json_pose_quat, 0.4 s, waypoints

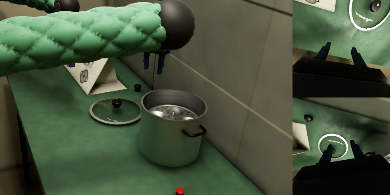R 843 85 969, -1 -1 -100, 40 -92 0, 56. L 552 237 982, 0 0 -100, 0 -100 0, 66. Base. Camera 190 -975 1485, 46 76 -46, 88 -48 7
{"right": {"position": [0.843, 0.085, 0.969], "rotation": [0.002, 0.979, 0.202, -0.006], "gripper": 0.056}, "left": {"position": [0.552, 0.237, 0.982], "rotation": [0.002, 1.000, 0.002, -0.002], "gripper": 0.066}, "base": [0.000, 0.000, 0.000]}

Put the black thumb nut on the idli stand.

{"right": {"position": [0.879, 0.227, 0.898], "rotation": [-0.001, 0.967, 0.256, -0.001]}, "left": {"position": [0.552, 0.237, 0.981], "rotation": [0.002, 1.000, 0.001, -0.001]}}
